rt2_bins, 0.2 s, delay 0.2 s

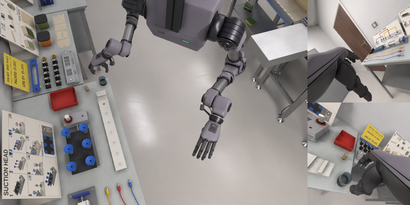R 178 -417 104, 0 0 -100, 51 -86 0, 60, tips 15 9 124, 24 84 125, 5 84 125, -11 40 66, -27 38 59. L 399 300 221, 50 0 -87, -87 0 -50, 96, tips 15 12 123, 26 -105 124, 5 -106 125, -16 -106 122, -40 -102 103. Base. Camera 847 281 1306, -45 -22 -87, -46 89 1

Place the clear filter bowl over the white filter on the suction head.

0 130 130 122 128 128 128 95 128 128 128 128 128 128 128 128 128 128 128 128 128 128 128 128 128 128 128 128 128 0 128 128 128 128 128 128 128 128 128 128 128 128 128 128 128 128 128 128
